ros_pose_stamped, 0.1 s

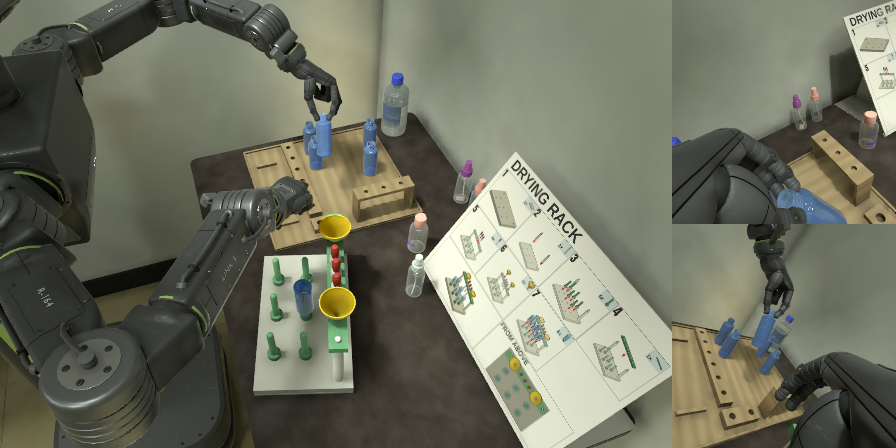R 448 -123 196, 9 28 -95, 70 66 26, 46, tips 12 10 105, 20 69 106, 5 68 105, -8 34 55, -18 33 50. L 569 119 205, -6 -44 -90, -100 2 6, 12, tips 12 -27 105, 20 -51 105, 5 -53 105, -8 -35 50, -18 -34 45. Base. Camera 383 -762 875, 15 65 -75, 97 -24 -1
right_pose: {position: {x: 0.4476, y: -0.1235, z: 0.1965}, orientation: {x: -0.383, y: -0.911, z: -0.149, w: 0.016}}
right_gripper: {position: 0.0464}
right_thumb: {thumb_x: 0.0123, thumb_y: 0.0096, thumb_z: 0.1049}
right_index: {index_x: 0.0201, index_y: 0.0688, index_z: 0.1057}
right_middle: {middle_x: 0.0053, middle_y: 0.0684, middle_z: 0.1052}
right_ring: {ring_x: -0.0081, ring_y: 0.0336, ring_z: 0.0554}
right_little: {little_x: -0.0183, little_y: 0.0332, little_z: 0.0495}
left_pose: {position: {x: 0.5693, y: 0.1188, z: 0.2053}, orientation: {x: 0.686, y: -0.691, z: 0.138, w: 0.181}}
left_gripper: {position: 0.0121}
left_thumb: {thumb_x: 0.0124, thumb_y: -0.0273, thumb_z: 0.1048}
left_index: {index_x: 0.0199, index_y: -0.0508, index_z: 0.1055}
left_middle: {middle_x: 0.0050, middle_y: -0.0531, middle_z: 0.1055}
left_ring: {ring_x: -0.0081, ring_y: -0.0347, ring_z: 0.0498}
left_little: {little_x: -0.0180, little_y: -0.0342, little_z: 0.0453}
base: {forward: 0.0000, left: 0.0000, turn_left: 0.000}

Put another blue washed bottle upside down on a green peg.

right_pose: {position: {x: 0.4572, y: -0.0984, z: 0.2013}, orientation: {x: -0.438, y: -0.875, z: -0.192, w: 0.071}}
right_gripper: {position: 0.0462}
right_thumb: {thumb_x: 0.0123, thumb_y: 0.0104, thumb_z: 0.1049}
right_index: {index_x: 0.0201, index_y: 0.0690, index_z: 0.1057}
right_middle: {middle_x: 0.0052, middle_y: 0.0683, middle_z: 0.1052}
right_ring: {ring_x: -0.0081, ring_y: 0.0335, ring_z: 0.0554}
right_little: {little_x: -0.0182, little_y: 0.0325, little_z: 0.0499}
left_pose: {position: {x: 0.5649, y: 0.1212, z: 0.2076}, orientation: {x: 0.674, y: -0.666, z: 0.193, w: 0.256}}
left_gripper: {position: 0.0000}
left_thumb: {thumb_x: 0.0133, thumb_y: -0.0345, thumb_z: 0.1029}
left_index: {index_x: 0.0194, index_y: -0.0476, index_z: 0.1039}
left_middle: {middle_x: 0.0053, middle_y: -0.0492, middle_z: 0.1034}
left_ring: {ring_x: -0.0081, ring_y: -0.0352, ring_z: 0.0491}
left_little: {little_x: -0.0180, little_y: -0.0342, little_z: 0.0443}
base: {forward: 0.0000, left: -0.0001, turn_left: 0.000}
